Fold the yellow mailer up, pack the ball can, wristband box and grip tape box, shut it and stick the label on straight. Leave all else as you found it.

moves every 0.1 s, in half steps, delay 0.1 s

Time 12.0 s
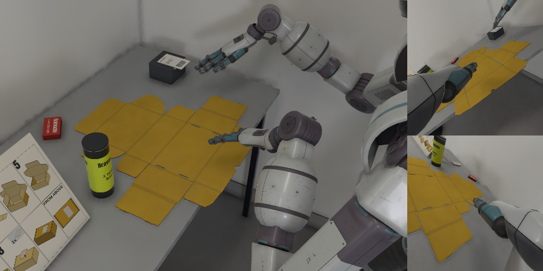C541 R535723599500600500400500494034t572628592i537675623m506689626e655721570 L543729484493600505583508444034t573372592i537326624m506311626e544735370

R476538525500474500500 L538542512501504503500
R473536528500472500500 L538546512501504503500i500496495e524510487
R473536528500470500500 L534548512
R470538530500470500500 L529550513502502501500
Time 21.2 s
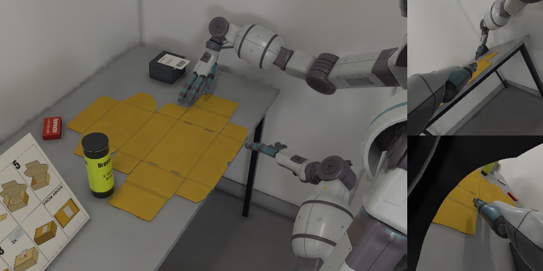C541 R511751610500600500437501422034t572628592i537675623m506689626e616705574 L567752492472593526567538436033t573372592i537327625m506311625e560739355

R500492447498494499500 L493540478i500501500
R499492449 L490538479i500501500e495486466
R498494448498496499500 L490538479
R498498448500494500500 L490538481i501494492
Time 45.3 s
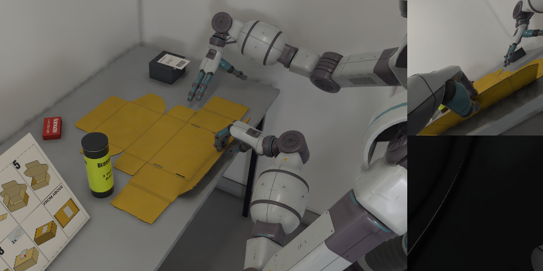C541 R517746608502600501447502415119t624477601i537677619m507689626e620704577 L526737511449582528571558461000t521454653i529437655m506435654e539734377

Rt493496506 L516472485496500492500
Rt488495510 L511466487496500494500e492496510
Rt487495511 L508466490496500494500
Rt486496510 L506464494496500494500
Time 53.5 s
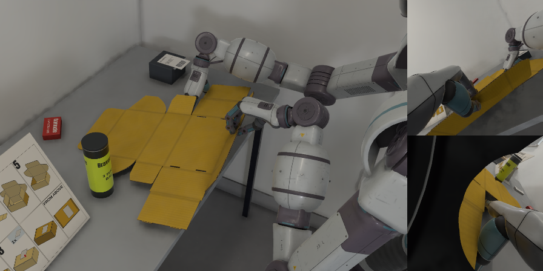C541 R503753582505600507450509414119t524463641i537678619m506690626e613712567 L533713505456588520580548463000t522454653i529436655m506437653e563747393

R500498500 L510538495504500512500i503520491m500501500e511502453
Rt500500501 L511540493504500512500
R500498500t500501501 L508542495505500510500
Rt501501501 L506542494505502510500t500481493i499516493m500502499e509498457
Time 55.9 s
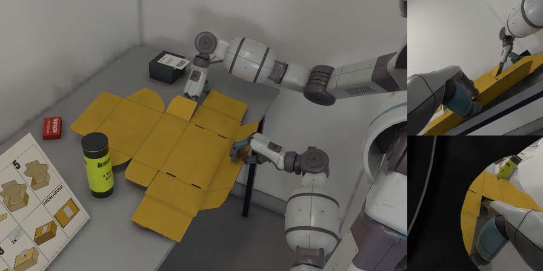C541 R503753582505600507450509414119t534462640i537677619m506690626e613712567 L537740503437572529565569470003t524457653i532435654m506433652e571747367

Li498485498m500489501
Rt501500500 Lt499503500i498494499
Lt499500500i499501501m500496501
Lt500499500
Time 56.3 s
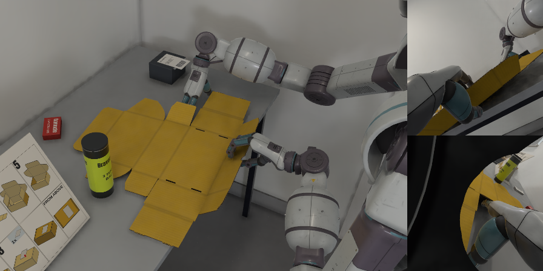C541 R503753582505600507450509414119t539460639i537677619m506690626e613712567 L537740503437572529565569470032t522468653i530414653m506419654e571747367

Lt500499500
hold
hold
L513478492495502492500e494498504
L526454486491504484500
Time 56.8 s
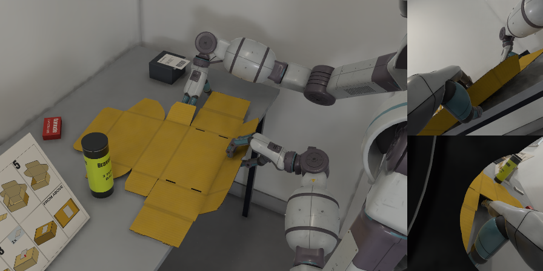C541 R503753582505600507450509414119t540460639i537677619m506690626e613712567 L537740503437572529565569470030t522467653i529417654m506417655e571747367

L532438482490506481500
L526438480488506481500e498506529
L511438476489504479500
L491442473489504479500e475498529
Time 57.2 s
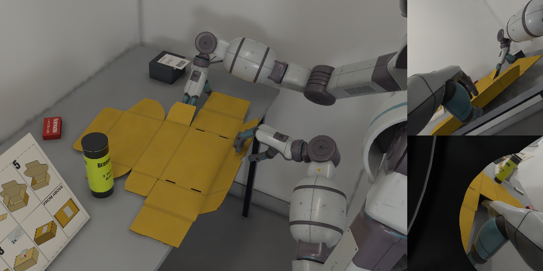C541 R503753582505600507450509414119t540460639i537677619m506690626e613712567 L543729499448581526572558462030t522467653i529417654m506417655e571748371

L469460469489506479500
L449476464488506481500
L440492461488504481500
L438498460488504481500e454478475
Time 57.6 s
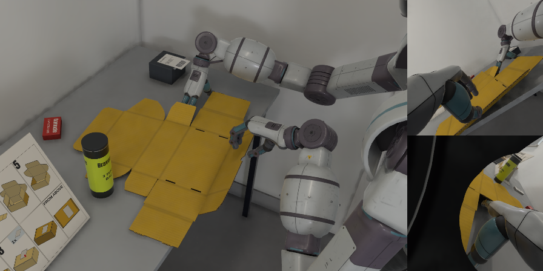C541 R503753582505600507450509414119t540460639i537677619m506690626e613712567 L538721493462590520578543455030t522467653i529417654m506417655e564746373

L440504459490504479500
L441504457490504479500
L443506458490504481500e461472467
L446506461489506483500
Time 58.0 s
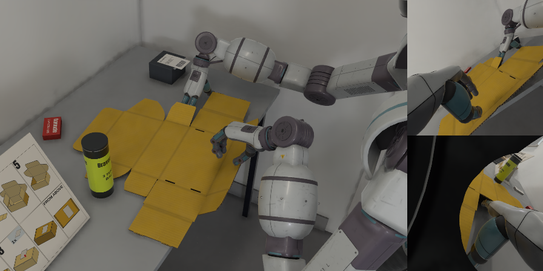C541 R503753582505600507450509414119t540460639i537677619m506690626e613712567 L526722483477596514582527449030t522467653i529417654m506417655e556741367

L467504475493504489500
L488500491498500495500
hold
hold
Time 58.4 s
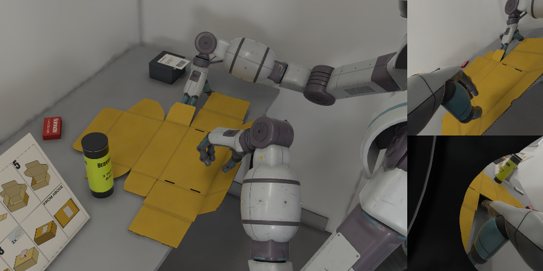C541 R503753582505600507450509414119t540460639i537677619m506690626e613712567 L518723478486599509582517446030t522467653i529417654m506417655e551737362

hold
hold
Lt505498501i501495501m500499500
Lt535482497i502472501m500485504
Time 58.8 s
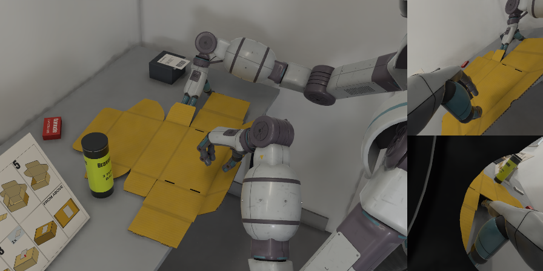C541 R503753582505600507450509414119t540460639i537677619m506690626e613712567 L519723478485598509582517446030t522467653i529417654m506417655e551737363

Lt558459482i504438490m500445503
Lt557438461i506425475m500422491
Lt526429447i506441470m501416469
Lt496442453
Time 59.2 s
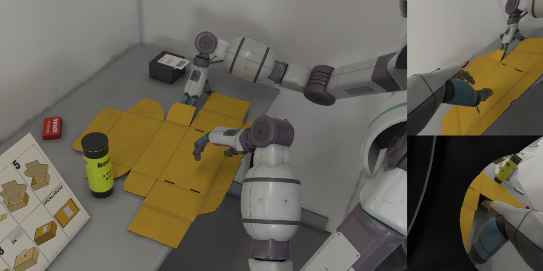C541 R503753582505600507450509414119t540460639i537677619m506690626e613712567 L519723478485598509582517446049t579431638i533358647m505366659e551737363

Lt483464471i502488490m501475480
Lt487486490i501492492m500491491
Lt493495498
L501506492499500497500t497499502i500497496
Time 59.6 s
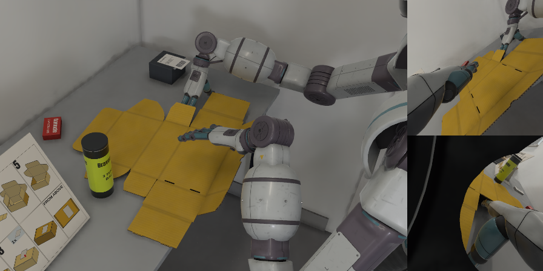C541 R503753582505600507450509414119t540460639i537677619m506690626e613712567 L519723478485598509582517446033t576373591i538325623m506312628e551737363

L502512477496500494500
L502518467493500489500
L502520465493498489500t494498500i500498497
L504522465493498489500t493497500i500498497
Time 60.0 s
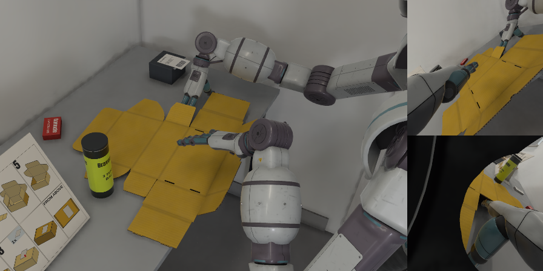C541 R503753582505600507450509414119t540460639i537677619m506690626e613712567 L519725474490599507583512446036t576373592i537325623m506310626e552737359

L503522467493498489500t492497500
L503522469493500489500
L502524471493500489500t501500500
L503526474491498488500t504501500
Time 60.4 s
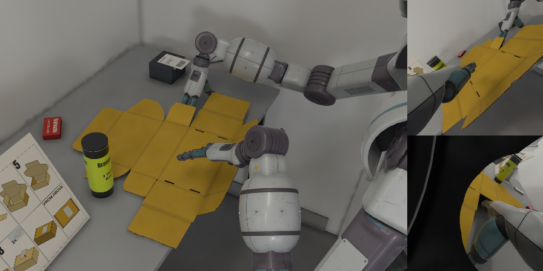C541 R503753582505600507450509414119t540460639i537677619m506690626e613712567 L520730467497600502584503446032t568371592i537326624m506310626e554736353

L504528476491498488500
L504526478493498489500
L505528481493498489500
L504528482493498489500t501500500
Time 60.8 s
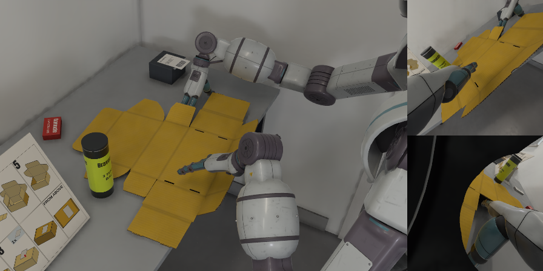C541 R503753582505600507450509414119t540460639i537677619m506690626e613712567 L521736461506600496585493447033t573372592i537326624m506310626e556735349

L503530486493500489500
L502530490493500491500
L502532494493498491500e498498499
L503526497495498492500
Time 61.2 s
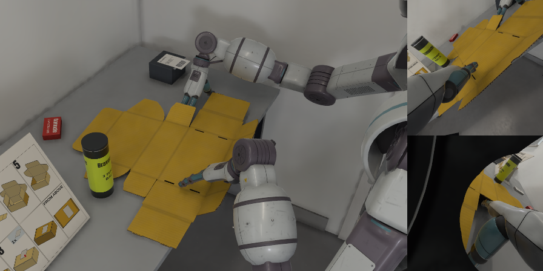C541 R503753582505600507450509414119t540460639i537677619m506690626e613712567 L522742458514599491584484448034t575373592i537326624m506310626e557735348

hold
hold
hold
hold
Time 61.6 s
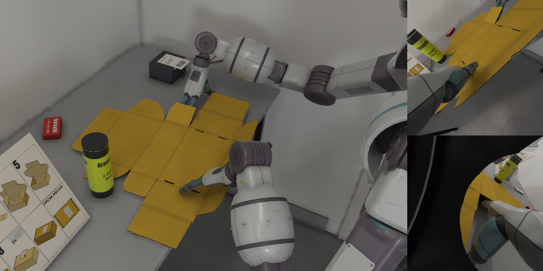C541 R503753582505600507450509414119t540460639i537677619m506690626e613712567 L523745457517598489584479449034t575373592i537327624m506310626e557735348

L499506502
L499512502
L499514502
L499514502
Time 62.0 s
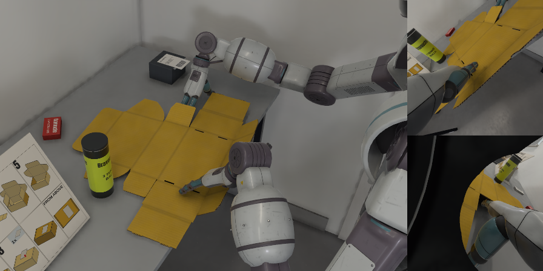C541 R503753582505600507450509414119t540460639i537677619m506690626e613712567 L523747458517598489584480449034t575373592i537327624m506310626e558735348

L502514501
L500514500m500499499
L500514500m500501501
L500516500
